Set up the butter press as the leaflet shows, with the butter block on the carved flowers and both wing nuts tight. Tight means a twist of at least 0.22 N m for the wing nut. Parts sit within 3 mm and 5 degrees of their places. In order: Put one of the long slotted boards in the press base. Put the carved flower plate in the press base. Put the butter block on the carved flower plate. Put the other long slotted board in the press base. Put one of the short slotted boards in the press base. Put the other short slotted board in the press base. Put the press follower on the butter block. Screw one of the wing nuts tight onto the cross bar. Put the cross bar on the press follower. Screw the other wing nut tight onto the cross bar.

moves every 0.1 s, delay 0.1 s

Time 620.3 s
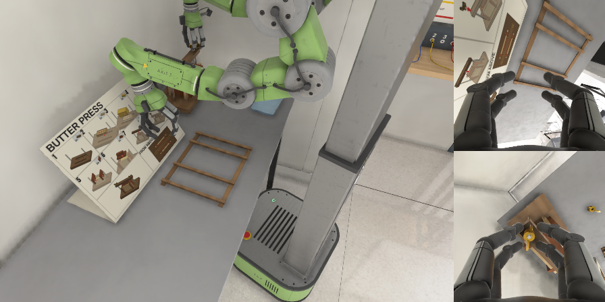C546 R465658559501600500553500415018t519485646i518519646m482516647r482481646e530600519 L452660428526596489597474497046t518530646i518469647m482469646r482531646e508605412

Rt500505500i500496500m500495500r500504500
Rt500505500i500496500m500495500r500504500
Rt500505500i500496500m500495500r500504500
Rt500505500i500496500m500495500r500504500
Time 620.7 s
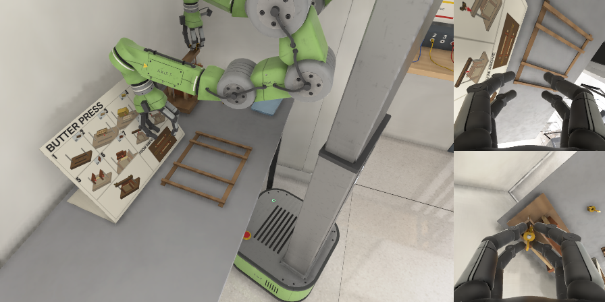C546 R465658559501600500553500415007t519491646i518514646m482511647r482486646e530600519 L452660428526596489597474497046t518530646i518469647m482469646r482531646e508605412

Rt500504500i500496500m500495500r500505500
R501499500500501500500t500501500i500500501m500498500r500501500
R502499499500507500500t500511494i500483492m500484491r500517492
R502500499500516500500t500522486i500467480m500469479r500533480
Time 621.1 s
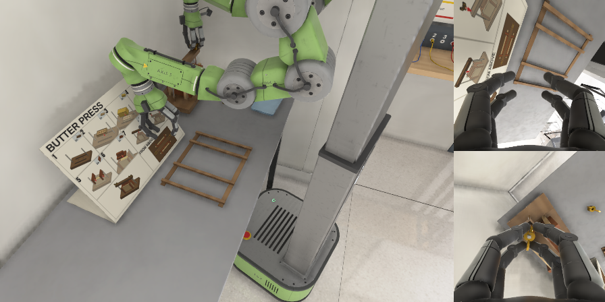C546 R464658559501600500551499414002t519495647i518513647m482506647r482488647e530600519 L452660428526596489597474497046t518530646i518469647m482469646r482531646e508605412

R501500499500529500500t500530478i500458469m500460467r500542469
R501498500500540500500t500529479i500461471m500461469r500540471
R502498499500545501500r500538472
R502498499500542501500
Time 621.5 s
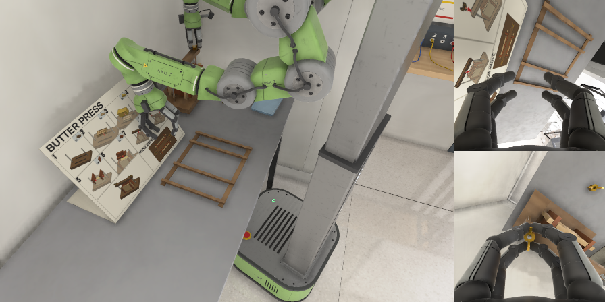C546 R464658559501600500508500400000t519496645i518509645m482505645r482491645e531601519 L451660428526596489597474497046t518530646i518469647m482469646r482531646e508605412

R502498500500526500500
R501498500500510500500
hold
hold
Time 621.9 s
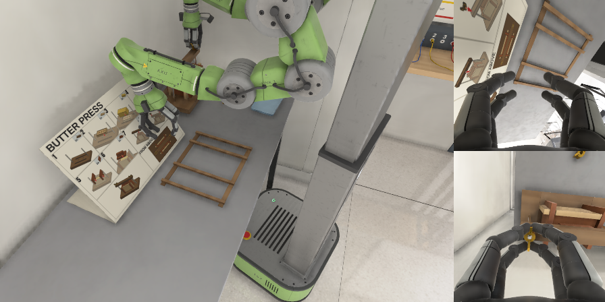C546 R464658559500600500476500403000t519496645i518509645m482505645r482491645e531602519 L451660428526596489597474497046t518530646i518469647m482469646r482531646e508605411

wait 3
R501497500
hold
hold
R501497499500523500500
R501497499500546500500
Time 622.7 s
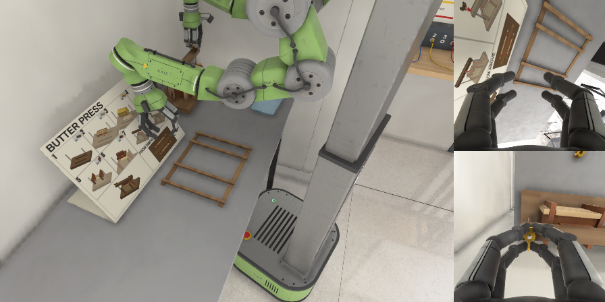C546 R464658560500600499464500407000t519496645i518509645m482505645r482491645e530602519 L451660428526596489597474497046t518530646i518469647m482469646r482531646e508605411

R501497499500555500500
R501497499500552500500
R501497499500533500500
R501497499501513500500
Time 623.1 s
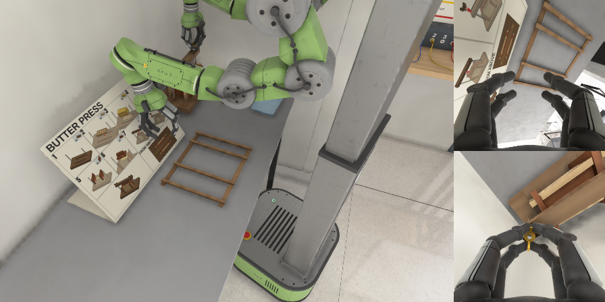C546 R464658560500600499413500450000t519496645i518509645m482505645r482491645e530603519 L452660428526596489597474497046t518530646i518469647m482469646r482531646e508605412

hold
hold
R501497500500522500500
R501497500500545501500
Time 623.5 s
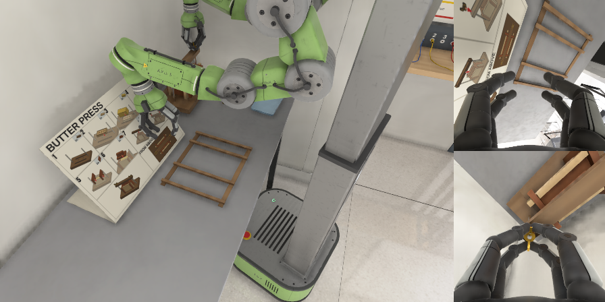C546 R464658560500600500407500463000t519496645i518509645m482505645r482491645e530603519 L452660428526596489597474497046t518530646i518469647m482469646r482531646e508605412

R501497500500555501500
R501497500500552500500
R501497500500533500500
R501497500500513500500
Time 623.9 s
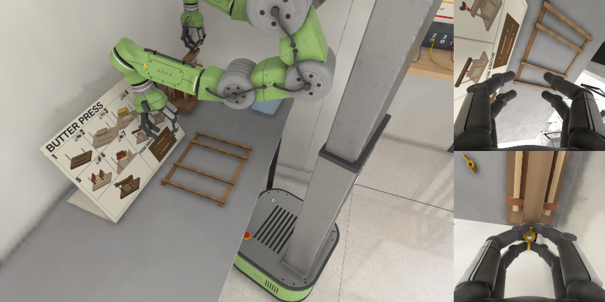C546 R465658560500600500404500529000t519496645i518509645m482505645r482491645e530604519 L451660428526596489597474497046t518530646i518469647m482469646r482531646e508605411

hold
hold
R501497500501522501500
R501497500501544501500
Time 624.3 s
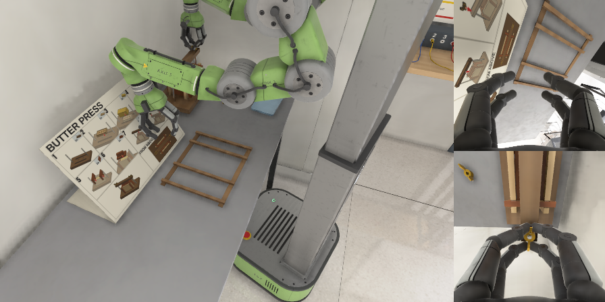C546 R465658560500600500409500542000t519496645i518509645m482505645r482491645e530604519 L451660428526596489597474497046t518530646i518469647m482469646r482531646e508605411

R501497500500554500500
R501497500500551500500
R501497500500532500500
R501497500500512500500
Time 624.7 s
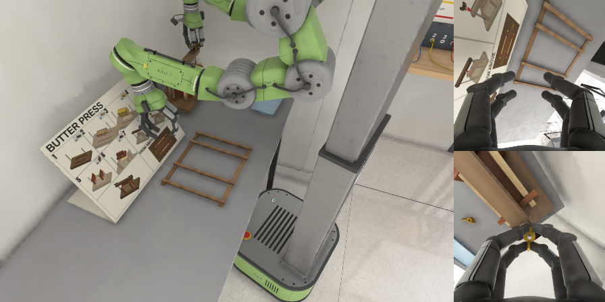C546 R465658560500600500455500589000t519496645i518509645m482505645r482491645e530605519 L451660428526596489597474497046t518530646i518469647m482469646r482531646e508605412

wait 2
Rt499522486i500468480m500469479r500530481
Rt500508496i500488495m500488495r500511495
Rt500499500i500501500m500501500r500499500
Rt500499500
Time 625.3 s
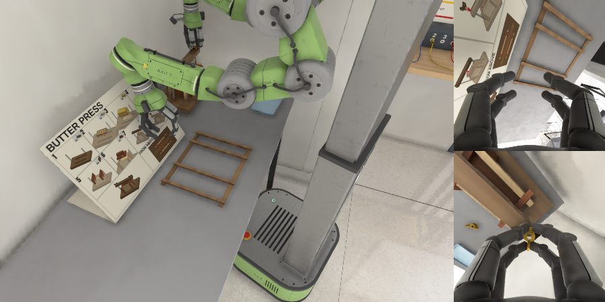C546 R465658560500600500457500590000t519494646i518510646m482505646r482489646e530604519 L451660428526596489597474497046t518530646i518469647m482469646r482531646e508605411

Rt500499499i500502499m500502499r500499499
Rt500499499i500502499m500502499r500499499
Rt500494499i500506500m500507500r500496499
Rt500485500i500512501m500513501r500488500
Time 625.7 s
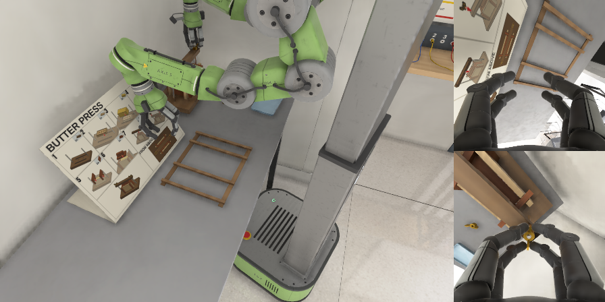C546 R465658560500600500456500590006t519491645i518513645m482509645r482487645e530604519 L452660428526596489597474497046t518530646i518469647m482469646r482531646e508605412

Rt500482501i500516501m500518501r500483501
Rt500484501i500515501m500517501r500485501
Ri500509501r500492501
R502499499i500503500r500498500
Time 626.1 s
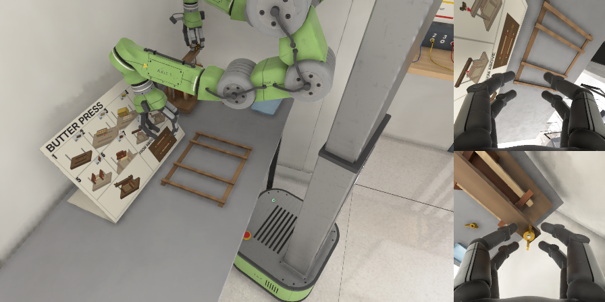C546 R465658560500600500456500590042t519472646i518530646m482527646r482471646e530604519 L451660428526596489597474497046t518530646i518469647m482469646r482531646e508605412

R502499499500499500500
R502498499500493500500i500499500
R502497500500483500500
R502498500500468500500
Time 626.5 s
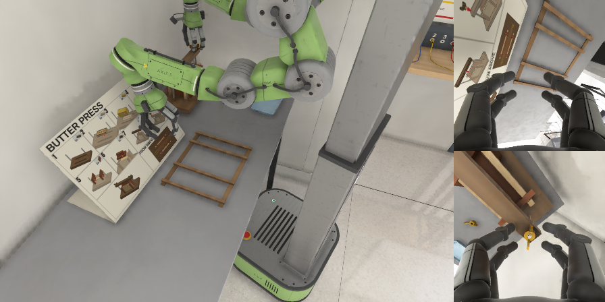C546 R465657560500600500446500584043t519470646i518530646m482529646r482471646e530604519 L452660428526596489597474497046t518530646i518469647m482469646r482531646e508605412

R502499500500456500500
R501499499500451501500
R501499499500449501500
R502500499500449500500
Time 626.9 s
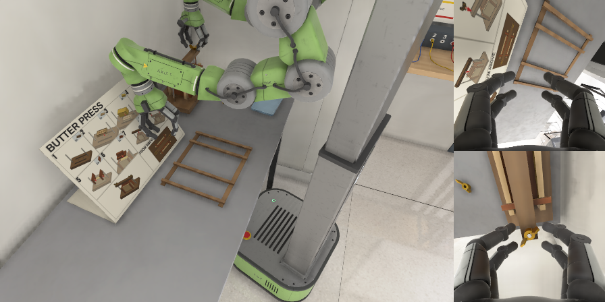C546 R465657560499600500405499531043t519470646i518529647m482529646r482471646e531604519 L451660428526596489597474497046t518530646i518469647m482469646r482531646e508605412

R501499500500449500500
R501499500500449500500
R501499500500449500500
R501499500500449500500
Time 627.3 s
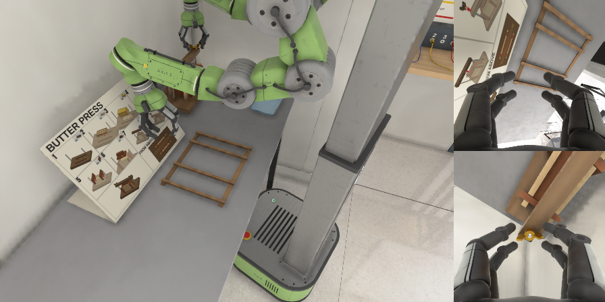C546 R464657560500600499410500457043t519470646i518529647m482529646r482471646e531603519 L452660428526596489597474497046t518530646i518469647m482469646r482531646e508605412

R501500500500450500500
R502499500500449500500
R502499499500449500500
R501499499500449500500
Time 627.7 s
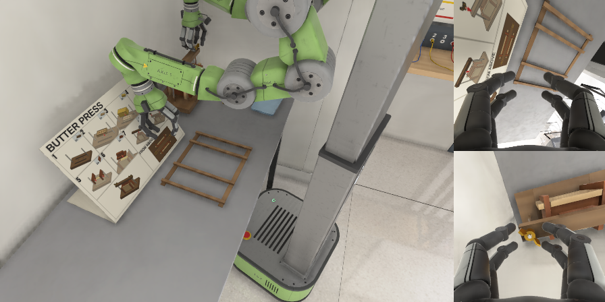C546 R464657560500600499463499407043t519470646i518529647m482529646r482471646e530602519 L451660428526596489597474497046t518530646i518469647m482469646r482531646e508605412

R502500499500449500500
R501499499500449500500
R501499500500453500500
R501498500501470500500
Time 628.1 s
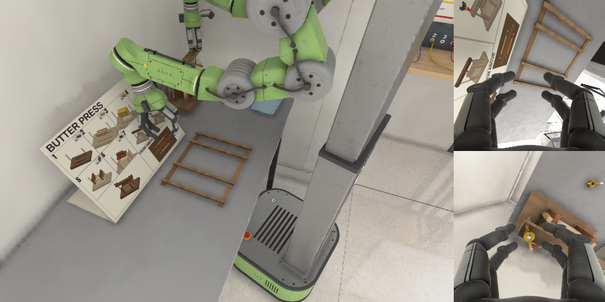C546 R464658559501600499534499406043t519470646i518529647m482529646r482471646e530600519 L452660428526596489597474497046t518530646i518469647m482469646r482531646e508605412

hold
R502499499500498501500
hold
hold
